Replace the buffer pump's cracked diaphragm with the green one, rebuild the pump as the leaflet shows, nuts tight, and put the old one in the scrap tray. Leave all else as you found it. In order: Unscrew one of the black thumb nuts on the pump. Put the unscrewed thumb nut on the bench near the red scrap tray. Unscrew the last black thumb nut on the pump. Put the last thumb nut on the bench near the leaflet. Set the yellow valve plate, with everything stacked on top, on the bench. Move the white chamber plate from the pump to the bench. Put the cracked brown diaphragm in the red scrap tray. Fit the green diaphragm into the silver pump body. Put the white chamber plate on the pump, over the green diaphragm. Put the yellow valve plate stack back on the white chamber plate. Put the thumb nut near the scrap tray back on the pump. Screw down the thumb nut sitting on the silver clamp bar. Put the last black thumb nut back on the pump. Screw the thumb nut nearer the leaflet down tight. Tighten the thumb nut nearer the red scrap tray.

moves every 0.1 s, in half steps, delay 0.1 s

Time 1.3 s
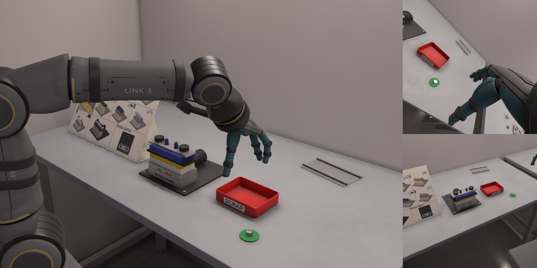C522 R522587430500600500575500566081t513490603i518589604m503590605e428543393

hold
R501500502 B499505500
B497517500
B495533500
B493546500
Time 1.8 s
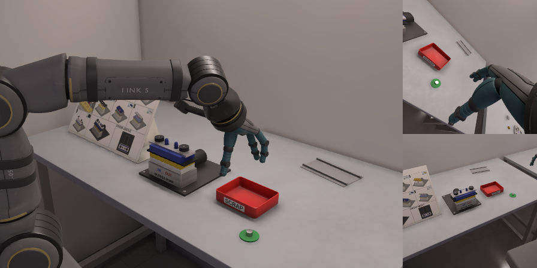C522 R517587433500600500575500566081t513490603i518589604m503590605e423543397

B491552499
B491551499
B493544500
B495531500
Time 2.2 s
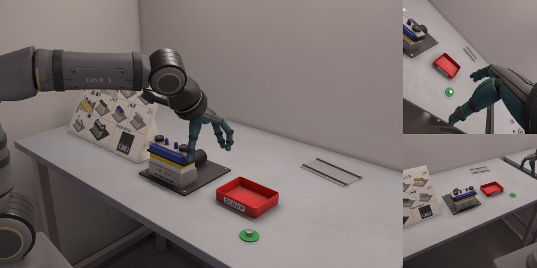C522 R500587447500600500575500566081t513490603i518589604m503590605e407543410

B498514500
hold
hold
hold
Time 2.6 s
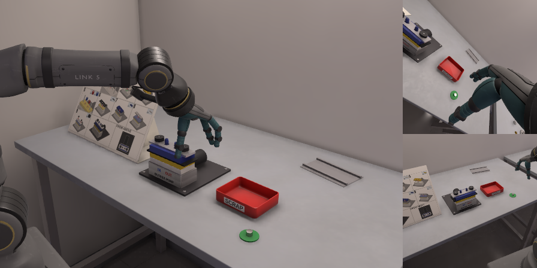C522 R498587449500600500576500566081t513490603i518589604m503590605e404543412

hold
hold
R502500499
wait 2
Rm500499500
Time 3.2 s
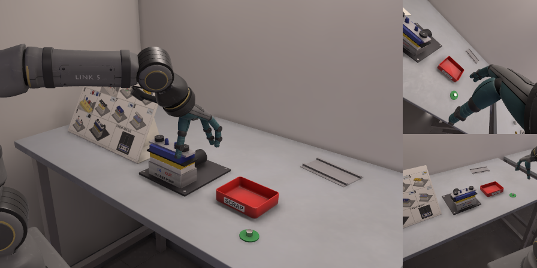C522 R498587449500600500575500566081t513490603i518589604m503590605e404543412

Ri498500500m500487500
Ri497500500m500460488
Ri496500500m501453471
Rm502462460
Ri498500500m502483468
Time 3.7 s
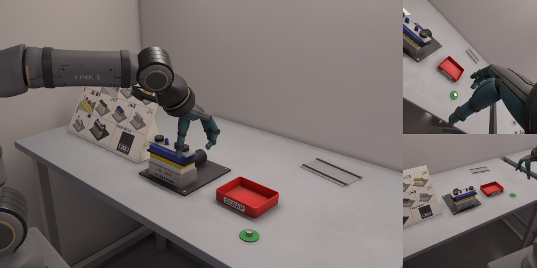C522 R498587449500600500575500566069t513490603i515589604m503554595e404543412

Rm501495483
Rm500499494
hold
R497506520500504500500t500505501i499495501
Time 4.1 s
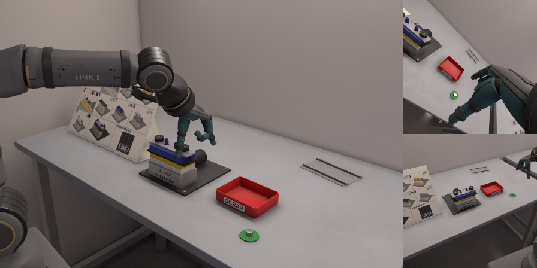C522 R498587449500600500575500566061t513489603i513589604m505537563e404543412

R490514553500514500500t500511501i499489501
R480524586500524500500t500508501i500492501
R476528602500534500500t500506500i500494500
R473530609500542500500t500505500i500496500
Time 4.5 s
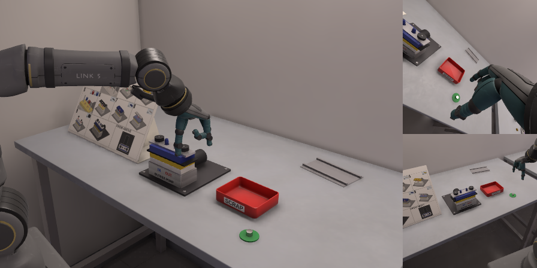C522 R496590459500600500582500558047t513498605i513579605m505537563e403543414

R474528611500548500500t500513501i500487501m500500499
R474530611502550499500t500502500i500498500
R474530611502552499500t499500500
R474530611502552499500t500497499
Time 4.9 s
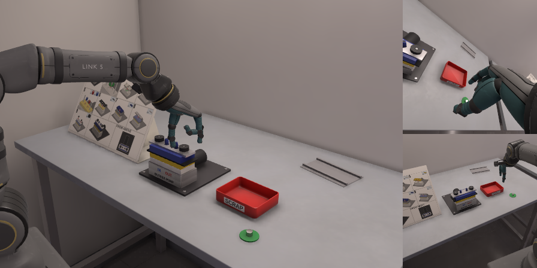C522 R491596479500600499595501532036t513506605i513572606m505537562e409543419

R474530611502552499500
R476530610502550499500
R476530610502546499500t500499500
R477530604502540499500
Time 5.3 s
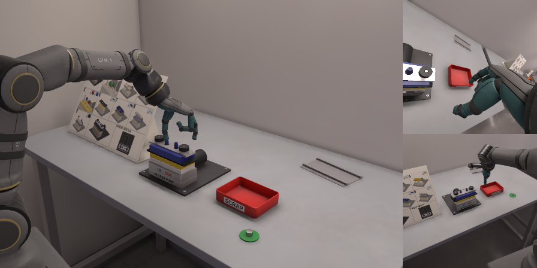C522 R486601500500600500600500500040t513504604i513576605m505537562e423548431

R479526590502530499500
R485520565500520500500
R493510533
hold
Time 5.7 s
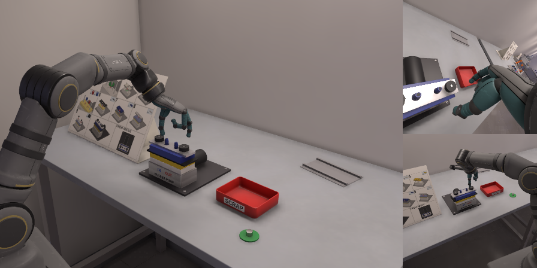C522 R482606515500600500598500482041t513503604i513576605m505537562e429556444

hold
hold
hold
hold
R502498499
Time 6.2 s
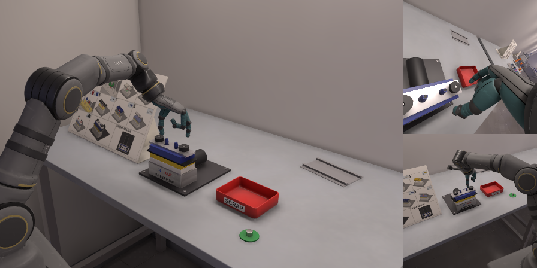C522 R482606516500600500598500482041t513503604i513576605m505537562e429556444

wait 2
R506528495
R510554490
R510560490
R504542495
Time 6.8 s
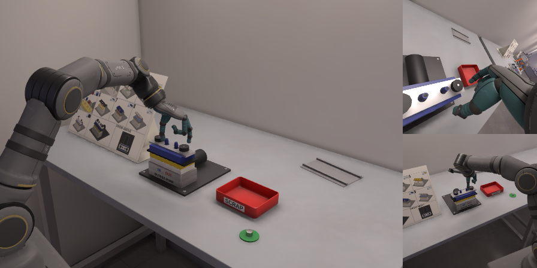C522 R483613515500600500598500482041t513503604i513576605m505537562e429556444

R500524500
R500514503
R497506510502500499500
R495502514
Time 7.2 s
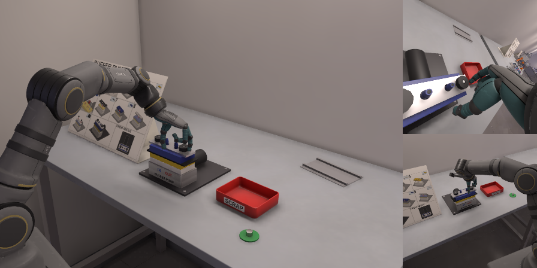C522 R483616515500600500598500482041t513503604i513576605m505537562e430556444

R499500521
R504498525
R503498530
R496500531i501497500
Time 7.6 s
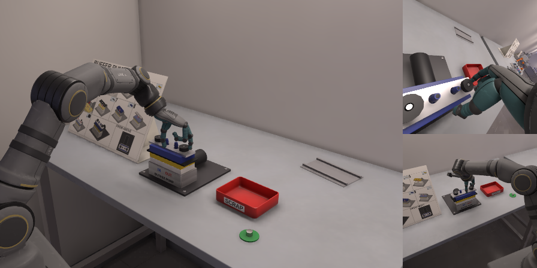C522 R483616519500600500598500482043t513503604i512578605m505537562e431559448

R481500527500500500500i501496501
R466500521
R454498500i500495501
R451498480i500492501
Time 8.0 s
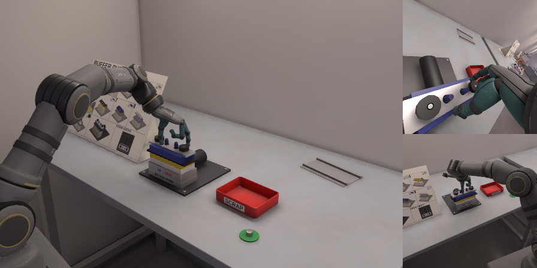C522 R478616524501600500598499482044t513503604i515581605m505537562e429560451

R470498452i498491501
R501498436i497494500
R533498452i498499500
R549500482i499503499
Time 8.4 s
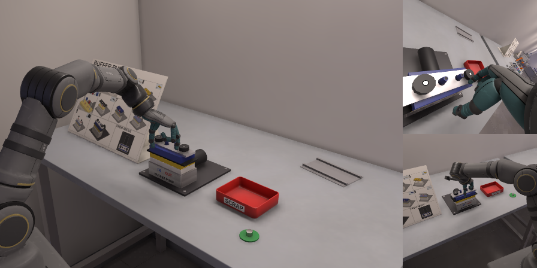C522 R475616516501600500598499482039t513503604i513572606m505537562e427555445

R548500513
R535500529i500503500
R516498541i501504500
R497498542i502502500
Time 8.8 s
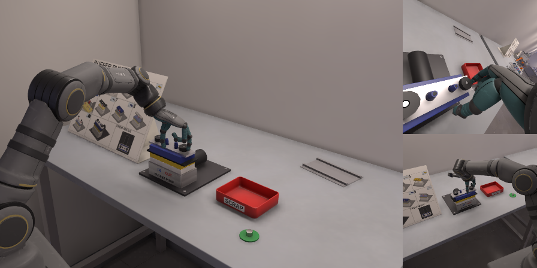C522 R483616518500600500598500481042t513503604i511577605m505537562e430559448

R480500536i503500500e504518522
R464500523i503497501e497506510
R454498500i501495501
R451498480i500494501
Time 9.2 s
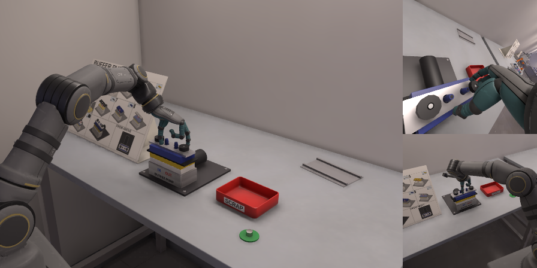C522 R478616523500600500598500482044t513503604i515581605m505537562e430560450

R472498454i499492501
R501498436i498494500
R533498452i498497500
R551498481i498501499
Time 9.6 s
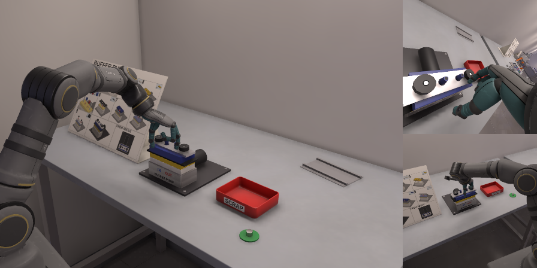C522 R476616515501600500598499482039t513503604i515572606m505537562e427554443

R548500513i498503499
R538500529
R516500541i500508500
R497500542
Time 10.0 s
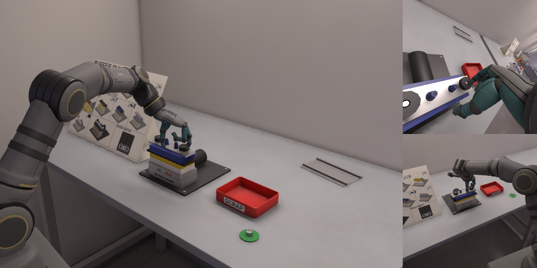C522 R483616518500600500598500481042t513503604i511577605m505537562e431559447

R478500537
R466500524
R454498500i501496501
R451498480i500494501
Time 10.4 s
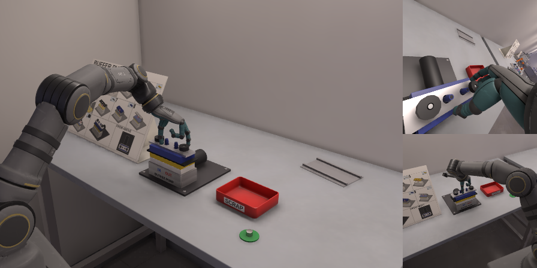C522 R478616524501600500598500482045t513503604i514583605m505537562e429560450

R469498453i498492501
R499498437i497492501
R534498449i497497500
R551498481i498499499
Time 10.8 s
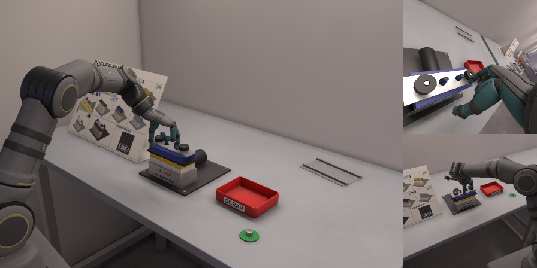C522 R476616515501600500598499482040t513503604i514573606m505537562e427554444

R549500510i498502499
R536500530
R516500541i501507500
R499500544i502504500
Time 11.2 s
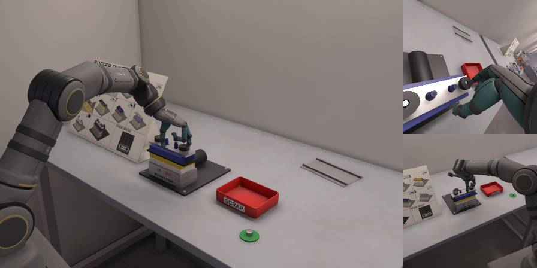C522 R483616518500600500598500481042t513503604i510577605m505537562e430559448

R480500536i503500501
R466498524
R453498501i502496501
R451498480i501493501
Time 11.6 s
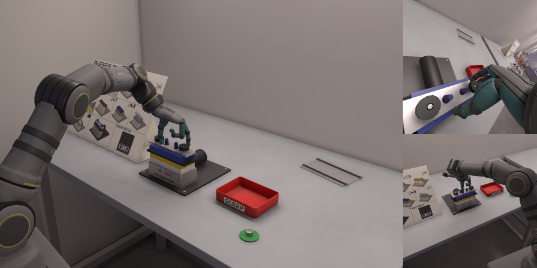C522 R478616524500600500598500482044t513503604i515582605m505537562e429560451

R470498455i499492501e485466458
R499498437i496493500
R533498452
R551500481i498500499
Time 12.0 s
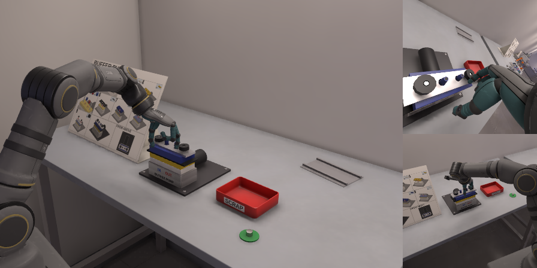C522 R476616515501600500598499482040t513503604i514572606m505537562e427554443

R547500512i499502500
R536500527i500506500
R521500527i501507500
Ri502504500
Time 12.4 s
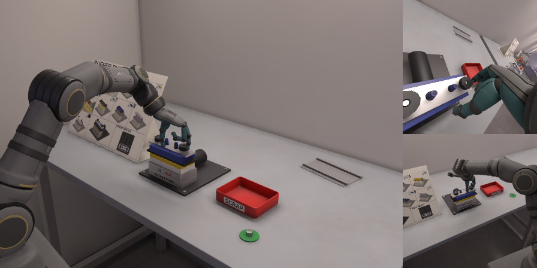C522 R483616518500600500598500481042t513503604i511577605m505537562e430558447

hold
hold
Ri500498500
R501500502
R498500514i500497500
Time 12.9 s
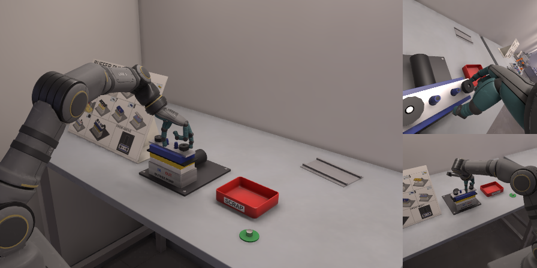C522 R483616519500600500598500482042t513503604i513578605m505537562e431559447

R491500527
R478500530
R466498521i500496500
R453498501
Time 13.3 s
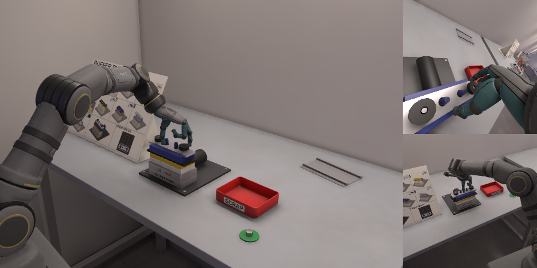C522 R480616523500600500598500482043t513503604i513580605m505537562e430561451

R450498478i499493501
R470498452i498493501
R502498438i498495501
R533498454i499500500
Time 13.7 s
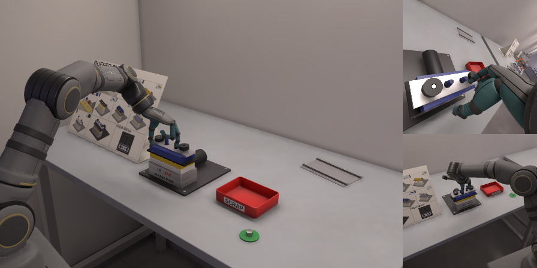C522 R475616517501600500598499482040t513503604i513573606m505537562e426555445

R549500482i500502500
R547500512i500503499
R535500529
R516500541i501504500
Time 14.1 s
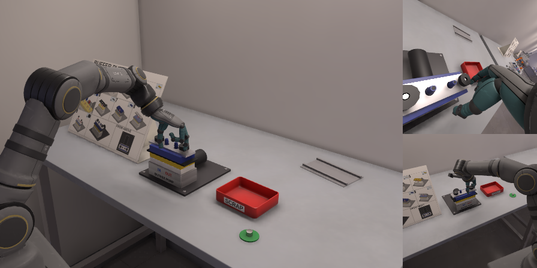C522 R482616517500600500598500481041t513503604i511575605m505537562e429557446

R499498544
R478498537i502499501
R464498523i502496501
R454500500i501495500
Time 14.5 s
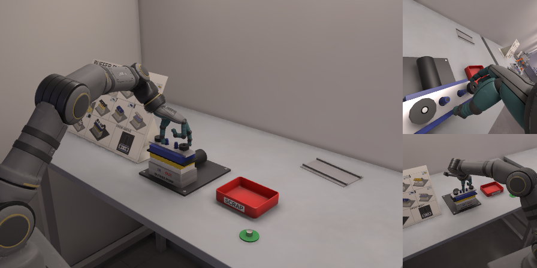C522 R480616523500600500598500481044t513503604i513581605m505537562e430561451

R451500480i500493500
R470500455i499492500
R502498440i498497500e493466452
R533498454i499501500
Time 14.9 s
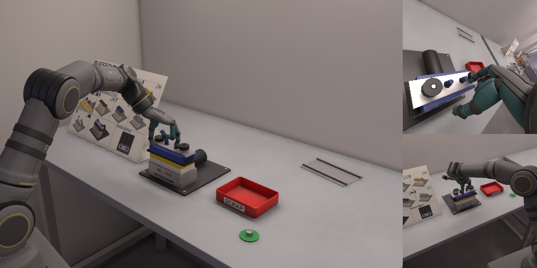C522 R474616519501600500598499482040t513503604i514574605m505537562e427557447

R549498482
R547500512
R536500527
R528500524
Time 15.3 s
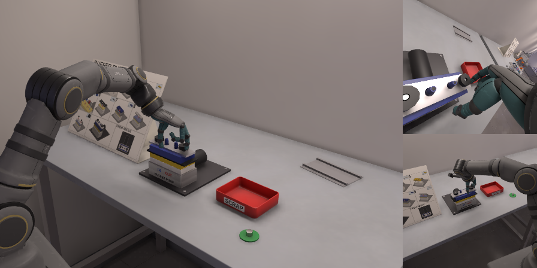C522 R482616517500600500598500481042t513503604i512577605m505537562e430557446

R527500509500494500500
R528502496500462500500
R525504493500426500500t500503500i500496500
R516502495500402500500t500505500i500494500
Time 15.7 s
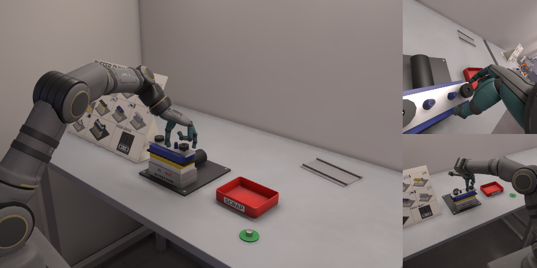C522 R487616518500600499600500502040t513503604i513575605m505537562e431556443

R508500497502400499500i500494500
R502498499502430499500t500504500i500494500
Rt500504500i500494500
Ri500495500
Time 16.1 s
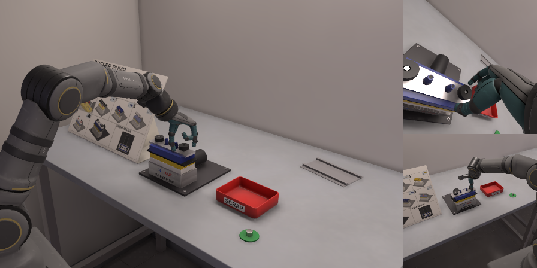C522 R488616518501600500589499546032t513508604i513568605m505537562e431552435

Rt500504500i500495500
R502500499501500502500t500504500i500495500
Rt500504500
Rt500504500i500496500
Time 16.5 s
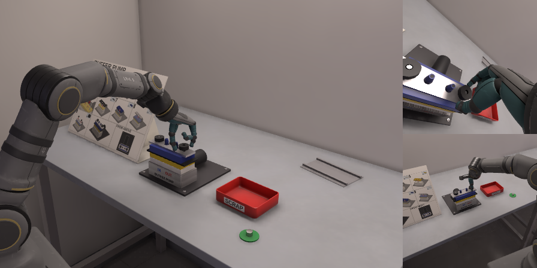C522 R488616518500600500588500547024t513513604i513562605m505537562e431552434

Rt500504500i500496500m500500501
Rt500504500i500496500
Rt500504500i500496500
Rt500504500i500501500
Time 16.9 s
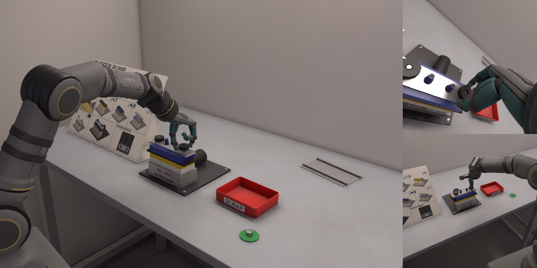C522 R488616518500600500588500547018t513517604i513559605m505537563e431552434

Rt500504500i500501500
Rt500505500
Rt500506499i500492499m500500499
Rt501513497i502484496m500500497
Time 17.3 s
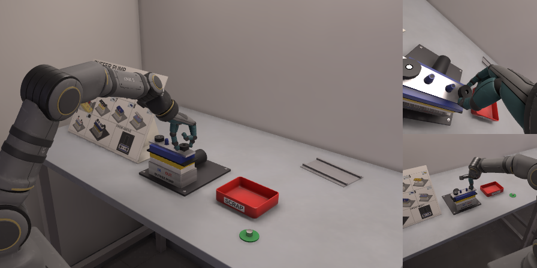C522 R488616518500600500588500547016t513520605i513559605m505537563e431552434

Rt502519494i503478493
Ri503481493m500500497
Rt502520494i502480494m500500497
Ri502480493
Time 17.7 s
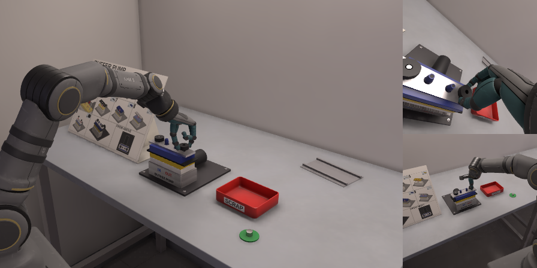C522 R488616518500600500588500547013t512521604i514556605m505537559e431552434

Rm500500497
hold
R502498499500498500500
R500492500500488500500m500500498
R500484500500480500500
